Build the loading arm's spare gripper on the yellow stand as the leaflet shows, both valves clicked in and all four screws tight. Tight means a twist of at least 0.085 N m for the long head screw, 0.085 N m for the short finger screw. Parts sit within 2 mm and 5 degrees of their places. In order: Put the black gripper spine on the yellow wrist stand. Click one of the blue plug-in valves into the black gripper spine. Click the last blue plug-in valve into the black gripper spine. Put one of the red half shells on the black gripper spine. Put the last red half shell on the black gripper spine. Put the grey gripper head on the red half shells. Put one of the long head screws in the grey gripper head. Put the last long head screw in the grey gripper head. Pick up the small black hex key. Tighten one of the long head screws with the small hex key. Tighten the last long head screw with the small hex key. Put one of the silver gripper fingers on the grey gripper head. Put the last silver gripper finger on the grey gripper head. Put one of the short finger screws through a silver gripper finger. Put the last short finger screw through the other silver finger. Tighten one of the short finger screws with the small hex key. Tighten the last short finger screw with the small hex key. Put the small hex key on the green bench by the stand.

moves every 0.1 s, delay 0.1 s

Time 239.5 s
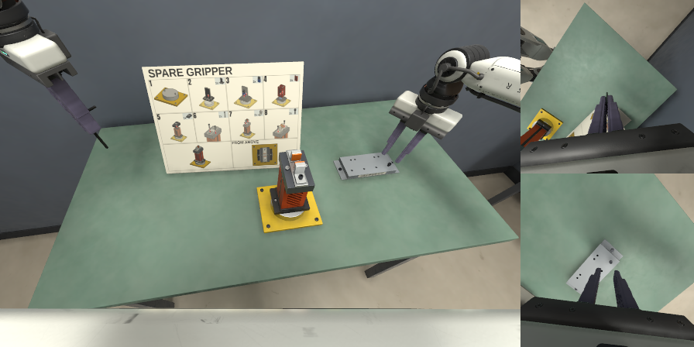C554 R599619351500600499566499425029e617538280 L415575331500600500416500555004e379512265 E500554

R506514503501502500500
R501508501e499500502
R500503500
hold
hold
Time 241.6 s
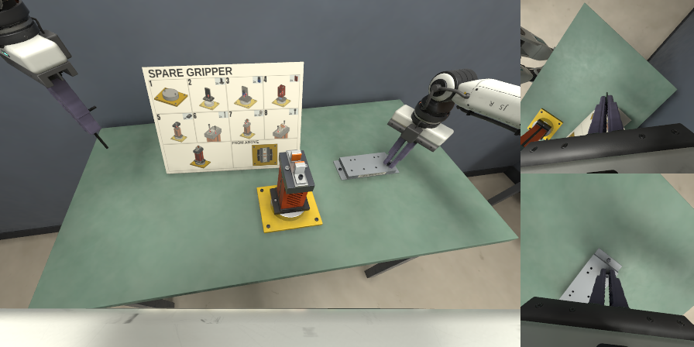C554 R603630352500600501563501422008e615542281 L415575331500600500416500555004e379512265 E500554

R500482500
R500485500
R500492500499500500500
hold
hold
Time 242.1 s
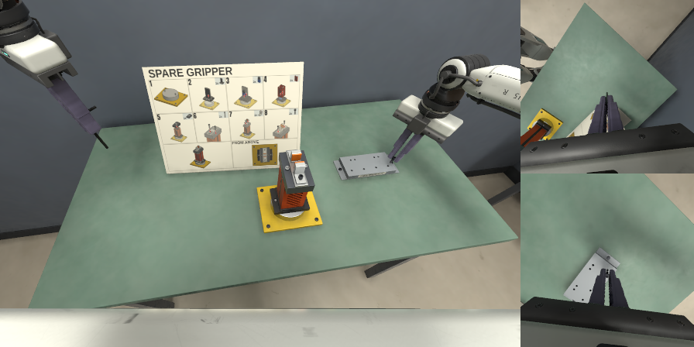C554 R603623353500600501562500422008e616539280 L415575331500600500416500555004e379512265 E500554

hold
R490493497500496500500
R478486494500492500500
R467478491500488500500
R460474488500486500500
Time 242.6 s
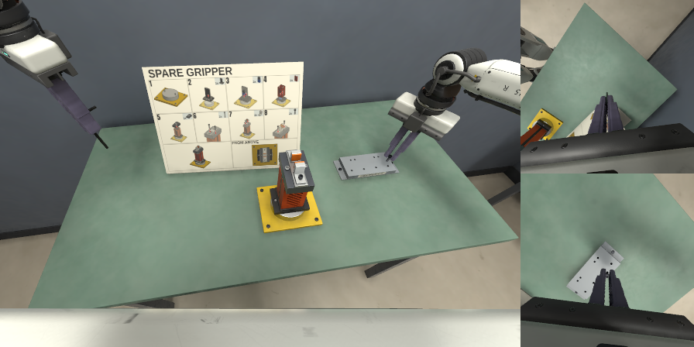C554 R596619351500600501569500427008e617537280 L415575331500600500416500555004e379512265 E500554

R456472487500484500500
R454472487499484500500
R454471487499484501500
R454471488499484501500
R455472488499484501500
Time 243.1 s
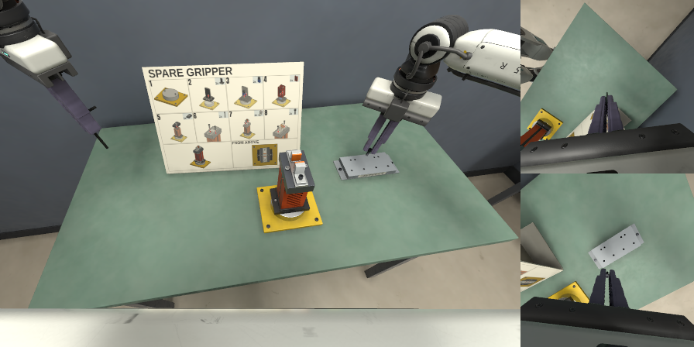C554 R573603344500600501587501451008e616531281 L415575331500600500416500555004e379512265 E500554

R456473487499484500500e485484512
R455472487500484500500e485484511
R453472486500484501500
R454471486499484501500
R456470487500484500500
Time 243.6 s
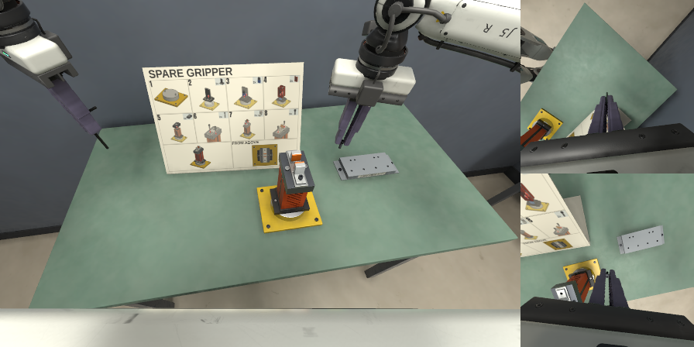C554 R548588336499600501598501479008e607524288 L415576331500600500416500555004e379512265 E500554

R456471487500484500500
R457475487500484500500
R459483488500484501500
R464495488500486501500
R476506491500491501500
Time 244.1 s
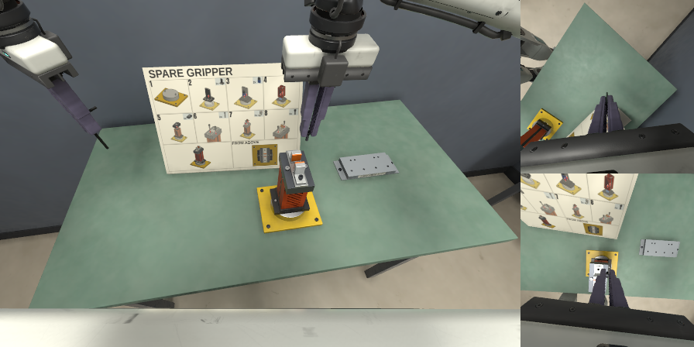C554 R525575329499600501600501509008e593518295 L415576331500600500416500555004e379512265 E500554

R488515495500496501500
R497518498
R500516499
R501509500500500500500
hold
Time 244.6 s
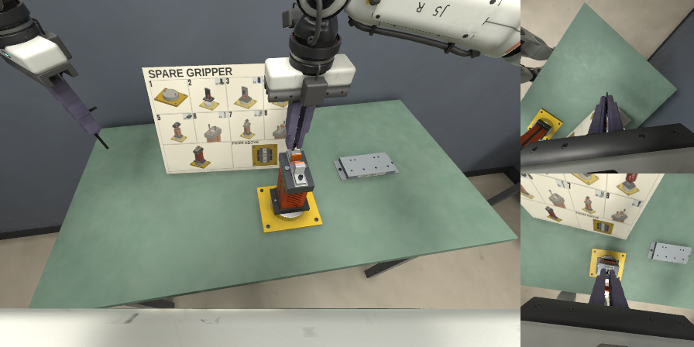C554 R520583327498600501599502515008e589521297 L415576331500600500416500555004e379512265 E500554

hold
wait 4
R500501501
R501503502
R501504502
R501503501
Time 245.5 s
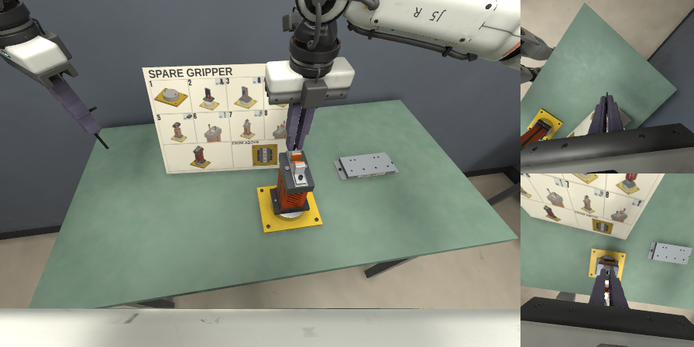C554 R520584328499600501599501515008e590522297 L415576331500600500416500555004e379512265 E500554

R500503500
R500503500
R500502501
R499502501
R499503500
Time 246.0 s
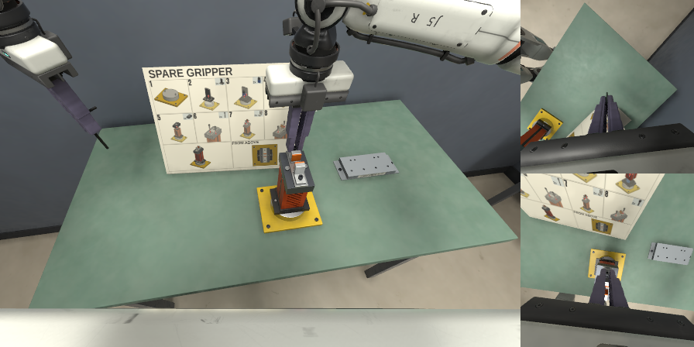C554 R521585328499600501599501515008e590522297 L415576331500600500416500555004e379512265 E500554

R500503501
R500503501
R500504500
R500504500
R500505500
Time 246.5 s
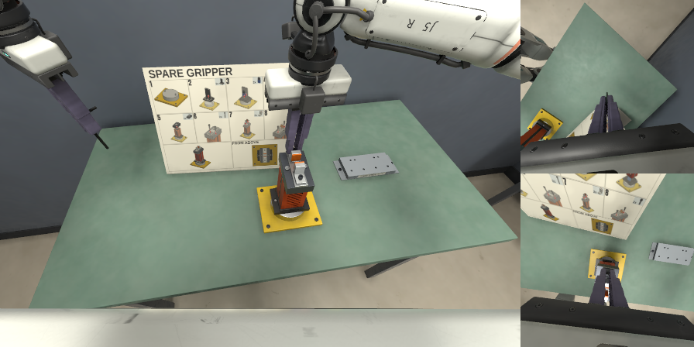C554 R520587328499600501599501515008e589523297 L415576331500600500416500555004e379512265 E500554

R500504500e500499500
R501504501e500499500
R500503501e500500500
R500500500
hold
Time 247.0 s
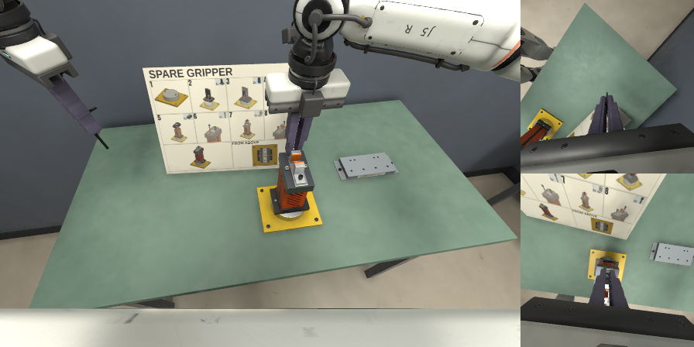C554 R520588328499600501599501515008e590523297 L415576331500600500416500555004e379512265 E500554

hold
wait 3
R500500501500500500516
hold
hold
R500500500
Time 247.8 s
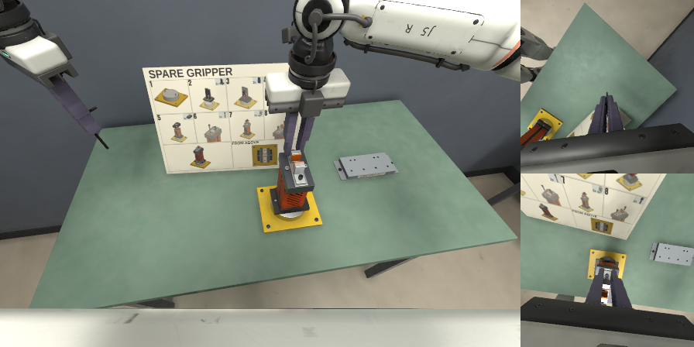C554 R520588328499600501599501515024e590523297 L415576331500600500416500555004e379512265 E500554

hold
hold
R500489500 L511498500500494500500
R503478498 L524497500500488500500
R516477492500501500500 L537497498500483500500
R530483486500502500500 L546496497500478500500
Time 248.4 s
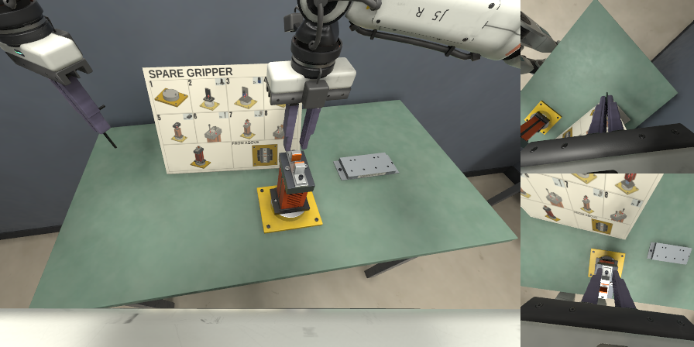C554 R522582327498600501599501515024e590521297 L422575331500600500410500544004e381511267 E500554

R539493481500503499500 L550494496500476500500
R543503480499504499500 L551492497500475500500e524484519
R545508478499505500500 L552493498500475499500
R546509477499504500500 L552494498500475499500
R547507477499504499500 L552493499500474500500
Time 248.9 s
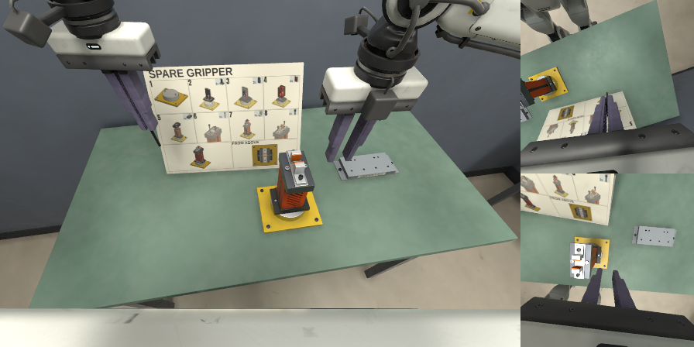C554 R544582317499600501600501508024e610521286 L449572330500600500400500500004e393505278 E500554

R547506478499504499500 L552492500500474500500
R547505478499504499500 L552492500500475499500
R547505477499504499500e531504456 L552494499500475499500e539486514
R547506478500504499500e528503452 L552496498500475500500
R546508479500504499500 L552496497501475500500
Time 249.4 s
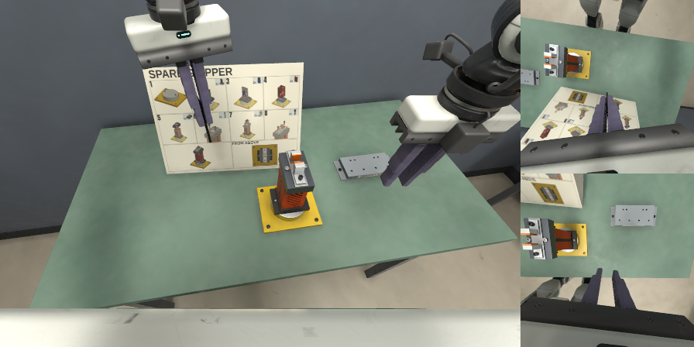C554 R570585305499600501600501501024e630525264 L477568329500600499411499454004e413498288 E500554

R541508481499504500500 L551496496501475500500
R534507484499503500500 L550495497500475499500
R525505489499502499500 L552495498500475499500
R517503493500502499500 L552495498500475499500
R509502496 L545497498501478500500
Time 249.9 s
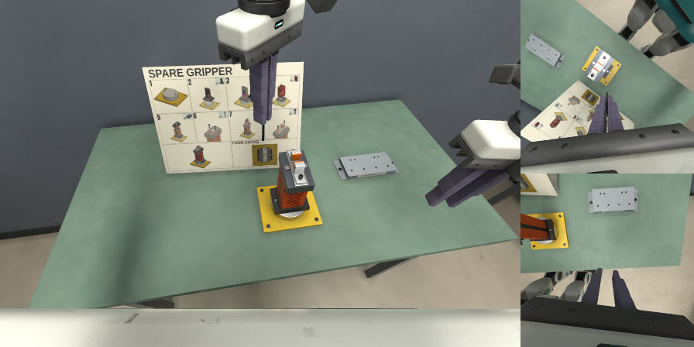C554 R588588296500600501600500495024e639528242 L506565328500600499442499418004e438494292 E500554

L535500497501481500500
L522506498500488499500
L511511499500494499500
L503514500
L500514499
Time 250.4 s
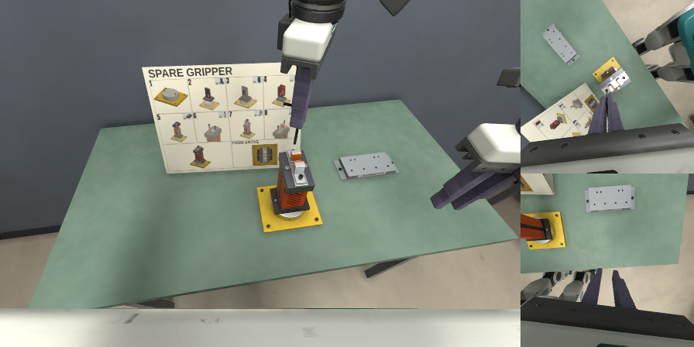C554 R590588296500600501600500494024e639529239 L520568327500600499464499407004e454495292 E500554

L500509500
hold
hold
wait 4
L500503500
L501505501
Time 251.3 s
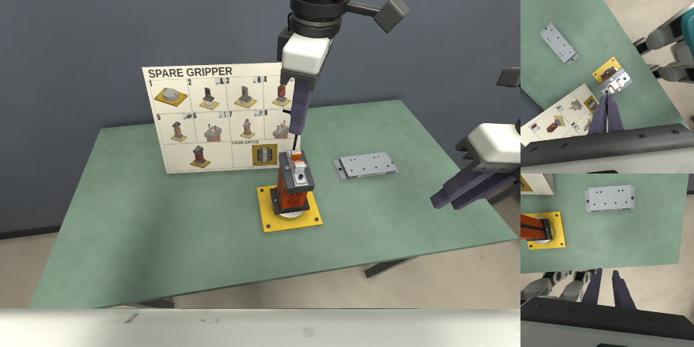C554 R590588296500600501600500494024e639529240 L520571327500600500464500407004e453496293 E500554

L501506501
L500505501500504500500
L500503500500523500500
L501500500500543500500
L500500500500551500500
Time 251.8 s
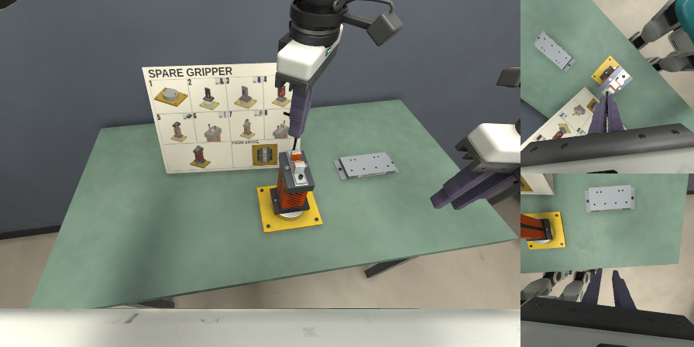C554 R590588296500600501600500494024e639529240 L520573327500600500443500418004e453498294 E500554

L500500500500553499500
L500500500500554499500
L501500500499554500500
L501500500499554501500e502505502
L501500500500553500500
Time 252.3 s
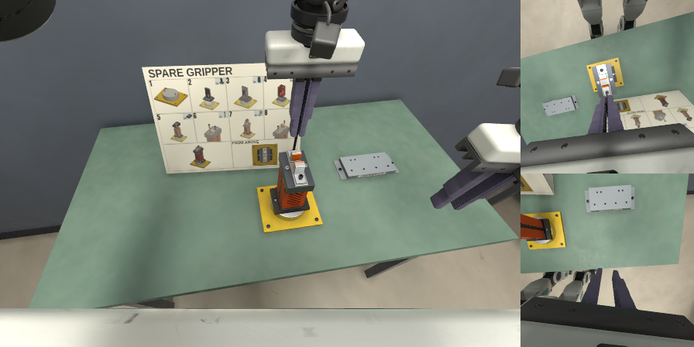C554 R590588296500600501600500494024e639529240 L520574328500600499400500504004e452503296 E500554

L501500499500553499500
L501500499500554500500
L501500499500554500500
L501499499500554500500
L500499499499554500500
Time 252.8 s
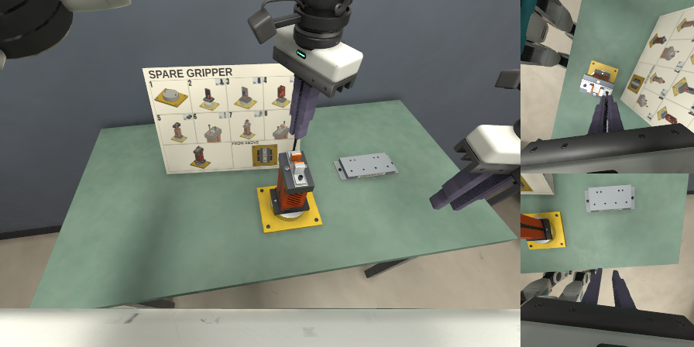C554 R589589296500600501600500494024e639529240 L521574328499600501450499587004e452507297 E500554

L500499500499554500500
L500499499500553500500
L500499499500553500500
L499499500500554500500
L499499500500554500500
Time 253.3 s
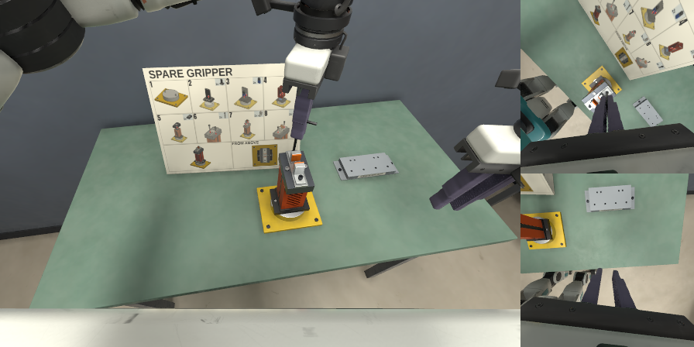C554 R590589296500600501600500494024e639529240 L521574327500600500547500588004e452511298 E500554

L499500500500554500500
L499500500500554500500
L499500500500554500500
L499500500501554500500
L499500500501554500500
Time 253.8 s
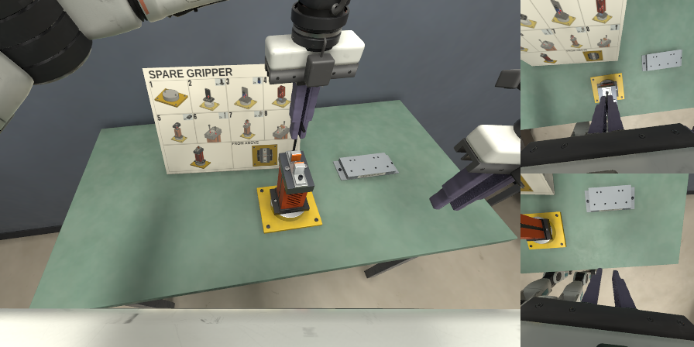C554 R590589296500600501600500494024e639529240 L521574327501600500600499506004e451514299 E500554

L499500501500554500500
L500500501500553500500
L500500501500550500500
L500500500501532500500
hold
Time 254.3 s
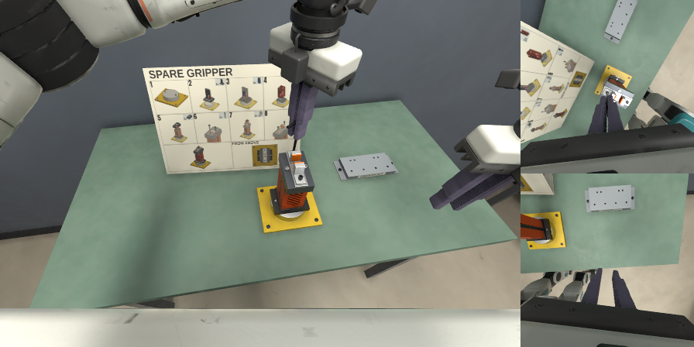C554 R590589296500600501600500494024e639529240 L520574327500600499563499422004e451516300 E500554

hold
hold
L501498500500497500500
L501497500500494500500
L501496500500491499500
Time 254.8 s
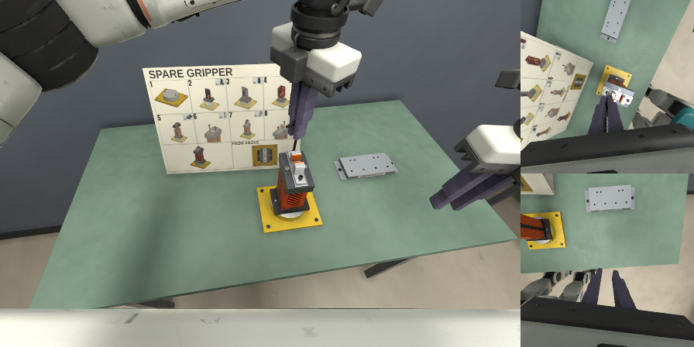C554 R590589296500600501600500494024e639529240 L520574327500600500562500422004e451516300 E500554

L500496500500487500500
L499498500500472500500e501493499
L500500500500456500500
L500500500500449500500
L500499499500448500500
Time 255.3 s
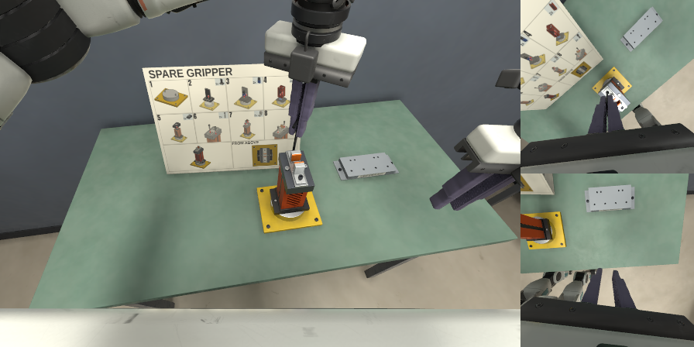C554 R590589296500600501600500494024e639529240 L521572327500600500593500464004e451514299 E500554

L500500500500447500500
L500500500500447499500
L500500500500447499500
L500499500500447500500
L501500500500448500500
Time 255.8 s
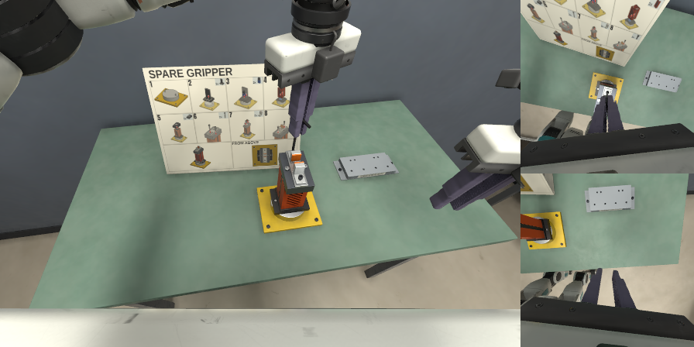C554 R590589296500600501600500494024e639529240 L521572327500600501581499558004e451512299 E500554

L501500500500448500500
L500500500500447500500
L499500501500447500500e500491497
L500500501500447499500
L500500500500447499500
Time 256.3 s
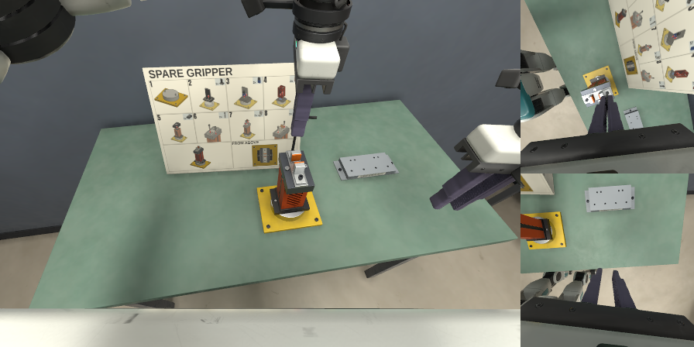C554 R590589296500600501600500494024e639529240 L520572327499600500495500600004e452508298 E500554

L500500500500447500500
L499500500500447500500
L500500500500448500500
L499499500500448500500
L500499500500447500500
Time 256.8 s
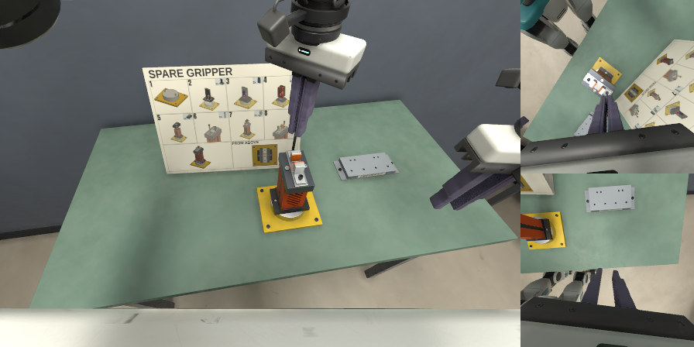C554 R590589296500600501600500494024e639529240 L520572327500600500414500551004e451505297 E500554

L500500500500447500500
L500500500500447500500
L500500500500447500500
L500500500500447500500e504489495
L500500500500447500500
